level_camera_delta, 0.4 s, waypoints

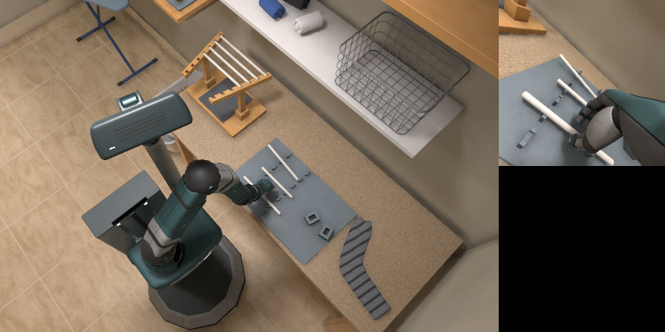R 17 1480 538, 0 100 0, 79 0 61, 23, tips 15 28 125, 21 66 126, 4 66 125. Base. Camera 1531, -2 91 41, 100 3 0

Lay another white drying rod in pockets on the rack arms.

R497515500500500500499t500500500i500500500m500500500 B500500500
